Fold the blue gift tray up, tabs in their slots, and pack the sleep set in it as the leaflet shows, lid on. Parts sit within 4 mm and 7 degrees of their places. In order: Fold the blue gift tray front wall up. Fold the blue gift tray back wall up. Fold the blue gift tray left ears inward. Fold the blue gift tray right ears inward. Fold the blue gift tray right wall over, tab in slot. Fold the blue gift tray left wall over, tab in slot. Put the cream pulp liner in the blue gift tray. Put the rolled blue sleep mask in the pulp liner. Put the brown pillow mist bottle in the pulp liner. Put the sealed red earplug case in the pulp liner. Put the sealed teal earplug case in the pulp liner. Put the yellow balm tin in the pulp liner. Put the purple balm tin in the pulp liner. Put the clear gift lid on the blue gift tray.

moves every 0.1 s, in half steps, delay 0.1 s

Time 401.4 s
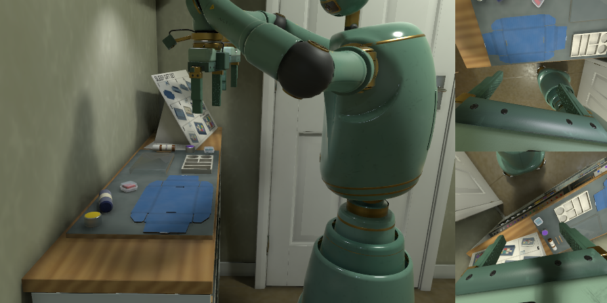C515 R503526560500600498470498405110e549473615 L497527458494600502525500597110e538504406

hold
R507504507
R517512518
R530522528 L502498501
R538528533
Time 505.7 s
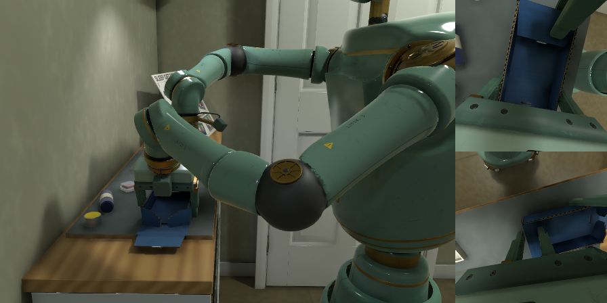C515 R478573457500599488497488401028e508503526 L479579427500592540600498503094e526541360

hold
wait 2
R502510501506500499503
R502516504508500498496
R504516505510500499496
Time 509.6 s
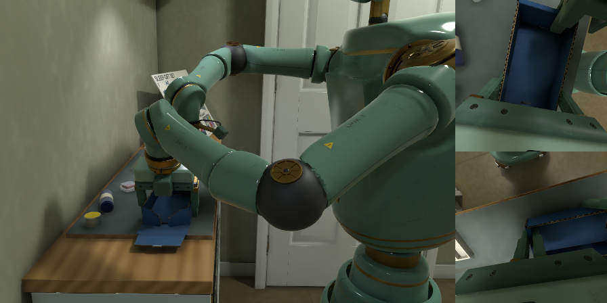C515 R479576459500600499497499400009e508502521 L479579427500591541600498503094e526541360

R498518499
R498520499
R497522501
hold
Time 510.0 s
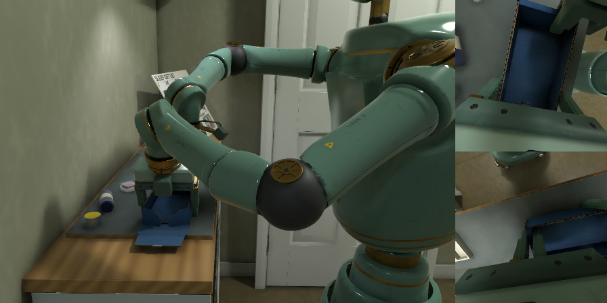C515 R479577459500600499497499400009e508502521 L479579427500591541600498503094e526541360

hold
hold
hold
hold
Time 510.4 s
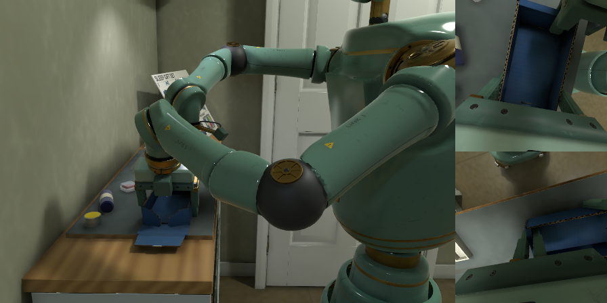C515 R479577459500600499498499400009e508502521 L479579427500591541600498503094e526541360

hold
R497512501500500500514
R497504501500500500511
R497498501
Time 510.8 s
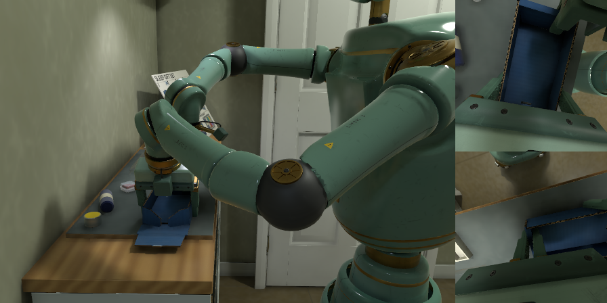C515 R478578459500600499498499400021e508502521 L479579427500591541600498503094e526541360

R498484499498500499505
R500480500498502499500
R498482499500504500508
R498484499497506501500
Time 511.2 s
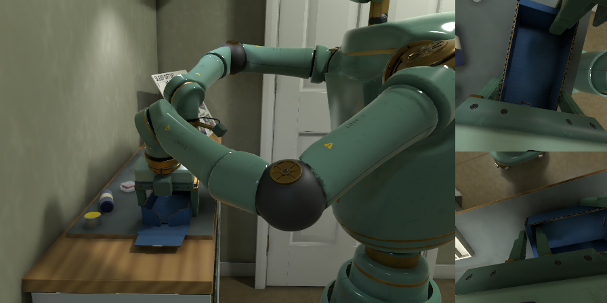C515 R478575459500600498496498400020e508501522 L479579427500591541600498503094e526541360

R499482497497510501511
R499482497498512499500
R499484497497514498503
R498488499496516500500
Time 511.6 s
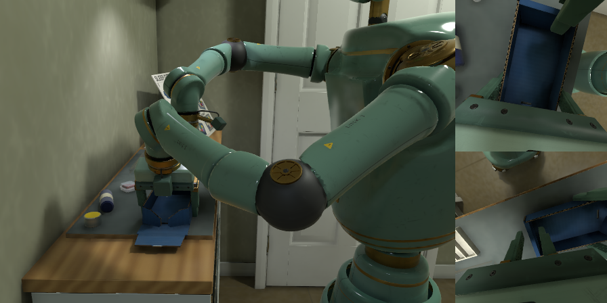C515 R478571459500600496489497401034e508499522 L479579427500591541600498503094e526541360

R498490499496518500505
R495490497496518500500
R495492497496518500507
R495496497496520500500
